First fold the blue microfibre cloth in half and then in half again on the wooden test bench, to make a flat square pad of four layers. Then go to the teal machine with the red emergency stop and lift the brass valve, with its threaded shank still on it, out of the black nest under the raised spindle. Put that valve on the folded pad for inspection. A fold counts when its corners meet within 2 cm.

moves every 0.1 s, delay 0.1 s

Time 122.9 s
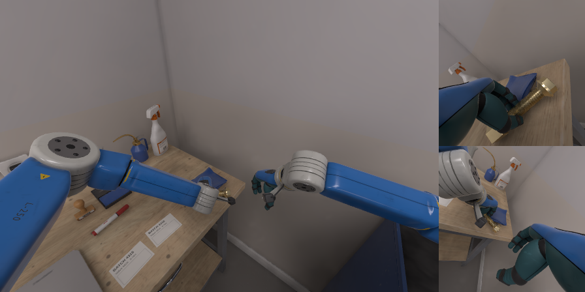C533 R532606341500600499469500595050t515515624i521579625m504579625e616571284 L485635369498597525518525405017t515470624i526439626m506438625e423548312 E497533

L500479499e499485499
L499474498t504465485i495521492m500518492
L499475498
L499479498
L499484498
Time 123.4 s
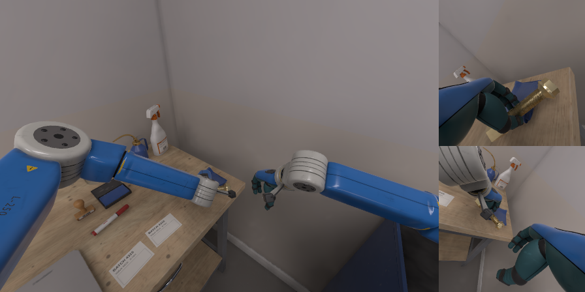C533 R532606341500600499469500595050t515515624i521579625m504579625e615571284 L485626369498597526518526405017t515471625i527440626m508438626e422542311 E497533

hold
hold
hold
L501497502500502501500
L502497507500505501500
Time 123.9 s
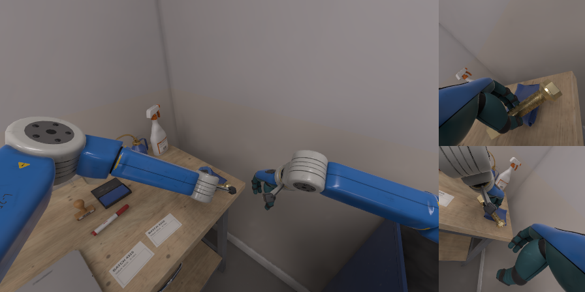C533 R532606341500600499469500595050t515515624i521579625m504579625e616571284 L485623369498597526518526405017t514471625i527441626m508438626e421540311 E497533

L504497514500508501500
L505498519501511502500e504500501
L506498522501513502500e507500502
L506498523501513502500t507464484i494518492
L506497523501513502500
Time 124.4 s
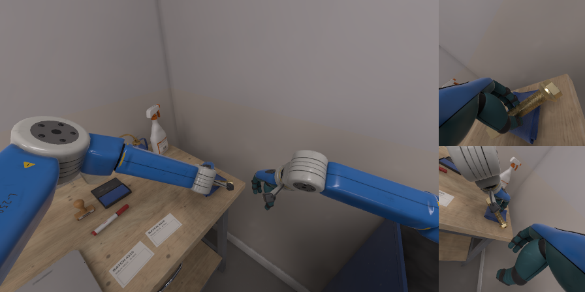C533 R532606340500600499469500595050t515515624i521579625m504579625e616571284 L488624379499597526501526403017t514471625i527441626m508438626e423540311 E497533

L505499522501512503500
L504501518501510502500
L503504514500508501500
L503507510500506500500
L502508506
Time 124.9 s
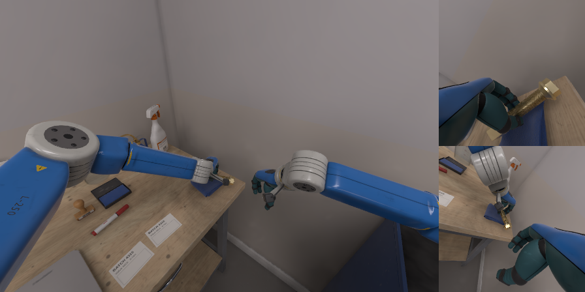C533 R532606340500600499469500595050t515515624i521579625m504579625e616571284 L490626389500596526483526405017t515471625i527440626m508438626e425542312 E497533

L501508504501502500500e508507502
L500506502e506505501
L500504500
L499504499
L499503498t504463484i494520492
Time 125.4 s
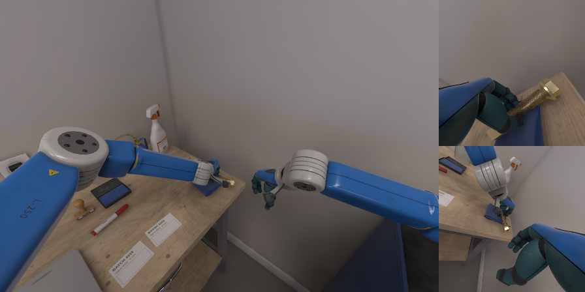C533 R532605340500600499469500595050t515515624i521579625m504579625e615570284 L491631391501596527480526406017t515471625i527440626m508438626e428546312 E497533

L499503498
L499501498
L499501498
hold
hold
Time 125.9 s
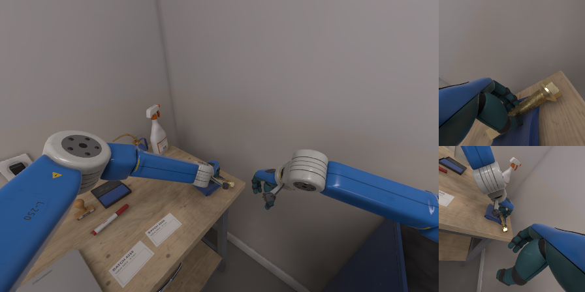C533 R532605341500600500469500595050t515515624i521579625m504579625e615570284 L491633391501596527481527406017t514471625i526440626m508438626e428548313 E497533

hold
L499497499
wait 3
L499499499t505464485i494518493m497518492
Lt504469488i495515494m498514493
Lt503488496i497501498m499502498
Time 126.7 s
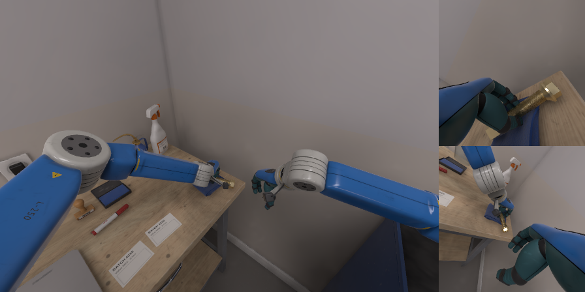C533 R532605341500600499469500595050t515515624i521579625m504579625e615571284 L491633391501596527481527406017t514471625i526440626m508438626e428548313 E497533

Lt502507499i500490499m500490499
Lt502511500i500487500m499487500
Lt502513500i500486499m499487500
Lt501512501i499492500m499494501
Lt500509500i499497500m499499500
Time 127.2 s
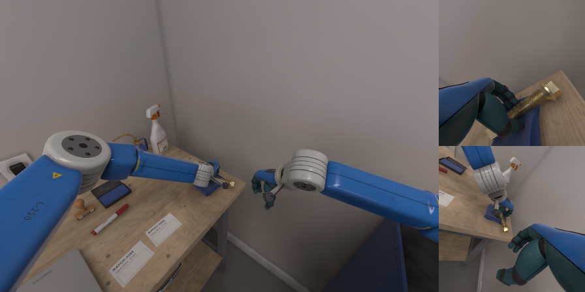C533 R532605341500600499469500595050t515515624i521579625m504579625e615570284 L491633392501596527481527406037t515478624i525427626m507425625e428548313 E497533

Lt500507500
L499500498i500501500
L499501497
Lt500505501
hold
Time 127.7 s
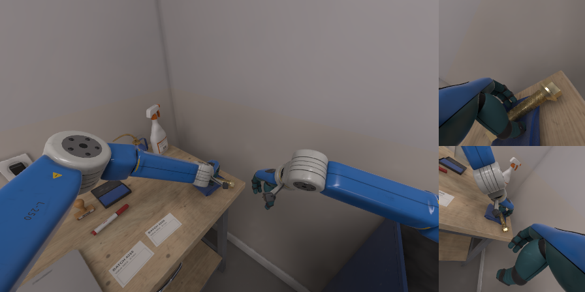C533 R532605341500600499469500595050t515515624i521579625m504579625e615571284 L491633391501596527481527406043t515482624i524425625m506424625e428548313 E497533

L498499498
L499498498
L499498498
L499497498
Lt500505501
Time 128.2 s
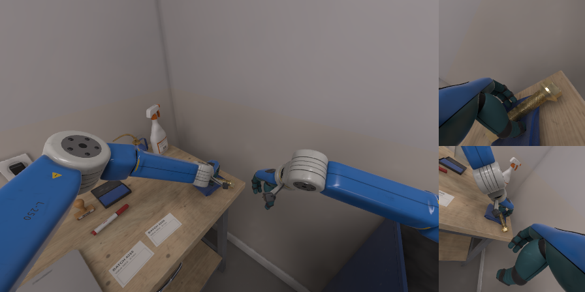C533 R532605341500600499469500595050t515515624i521579625m504579625e615571284 L491633391501596527481527406043t515482624i524425625m506424625e428548313 E497533

hold
hold
hold
Lt500504500
hold
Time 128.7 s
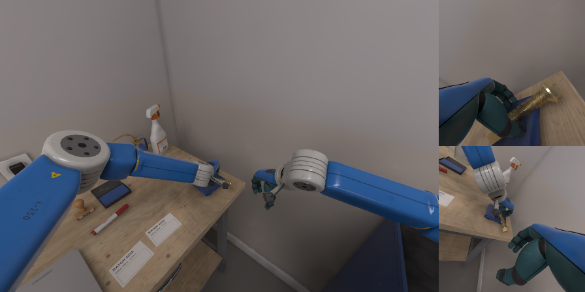C533 R532605341500600499469500595050t515515624i521579625m504579625e615570284 L491632391501596527481527406043t515483625i524425625m506424625e428548313 E497533

hold
L499496499
L499491499t500504500
L499484498t500503500
L498478498
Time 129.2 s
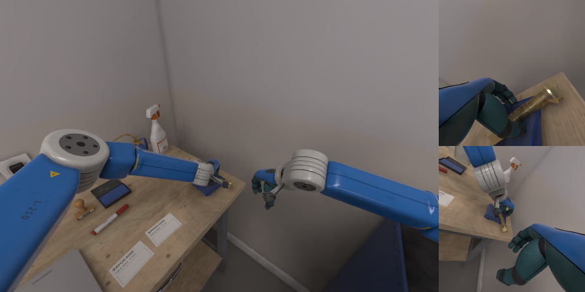C533 R532605341500600499469500595050t515515624i521579625m504579625e615570284 L491631391501596527481526406045t515484625i524425625m506424625e428547313 E497533

L497475497t500498500e497481498
L494473495499500500500t500497500
L487472491497500501500
L480471486496500501500t500498500
L474471481495500500500
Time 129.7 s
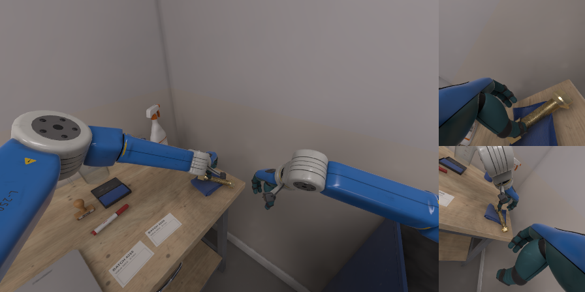C533 R532605341500600499469500595050t515515624i521579625m504579625e615570284 L488619389500597525480524405044t515483625i524425625m506424625e424537311 E497533

L471471478494500500500e474468484
L470470477493501500500e476467482
L471470478494501500500e478468480
L471470478494500500500e478471479
L472471478493500501500
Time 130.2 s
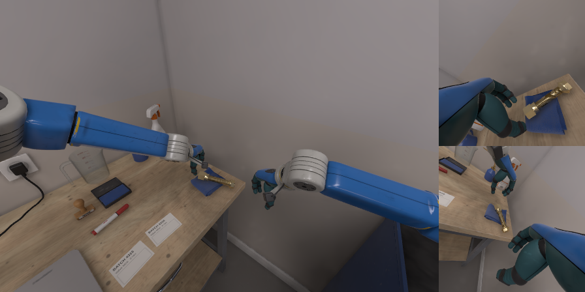C533 R532605341500600499469500595050t515515624i521579625m504579625e616570284 L475605379501599516479516403043t515482625i524425625m506424625e412522303 E497533

L472472478493500501500
L474474480494500500500
L479480484496500500500
L486486489497500500500
L493493494
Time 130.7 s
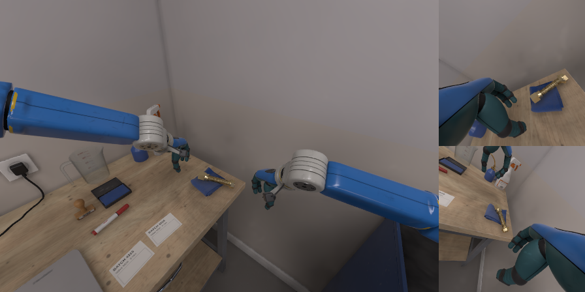C533 R532605341500600500469500595050t515515624i521579625m504579625e616571285 L463593370500600507480507402043t515482625i524425625m506424625e401511292 E497533

L498497498
hold
hold
hold
hold
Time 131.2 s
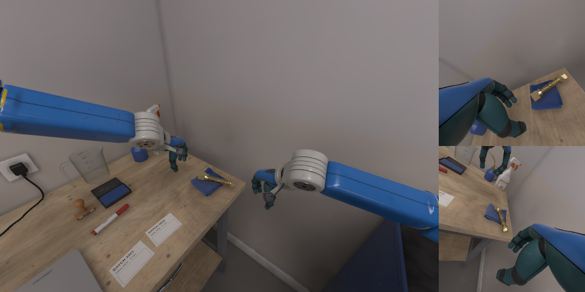C533 R532605341500600499469500595050t515515624i521579625m504579625e616571284 L462593369500600506480506402043t515482625i524425625m506424625e400510290 E497533

hold
hold
hold
hold
hold
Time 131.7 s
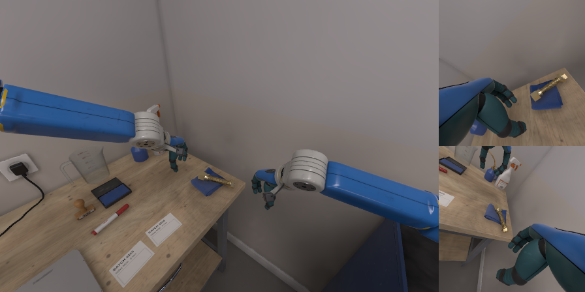C533 R532605341500600499469500595050t515515624i521579625m504579625e616571284 L462592369500600506480506402043t515482625i524425625m506424625e400510290 E497533

hold
hold
hold
hold
hold
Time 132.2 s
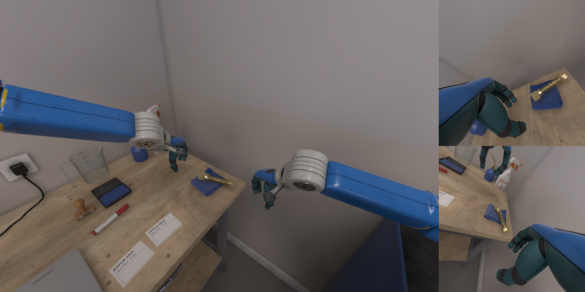C533 R532605341500600499469500595050t515515624i521579625m504579625e616571284 L462592369500600506480506402043t515482625i524425625m506424625e400510290 E497533

done
